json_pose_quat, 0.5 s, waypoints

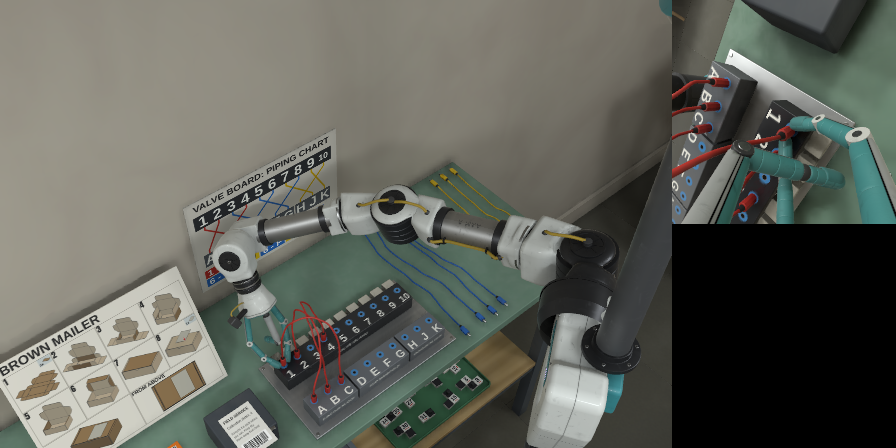R 596 -90 70, -42 24 -88, 70 -53 -48, 41, tips 0 53 154, 11 7 203, -11 8 203. Base. Camera 153 752 1565, 23 -63 -74, -95 -32 -2
{"arm": {"position": [0.596, -0.090, 0.070], "rotation": [0.209, -0.863, -0.439, 0.135], "gripper": 0.041, "thumb": [0.000, 0.053, 0.154], "index": [0.011, 0.007, 0.203], "middle": [-0.011, 0.008, 0.203]}, "base": [0.000, 0.000, 0.000]}

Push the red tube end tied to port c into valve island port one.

{"arm": {"position": [0.595, -0.090, 0.068], "rotation": [0.209, -0.863, -0.439, 0.136], "gripper": 0.045, "index": [0.012, 0.010, 0.204], "middle": [-0.012, 0.009, 0.205]}}
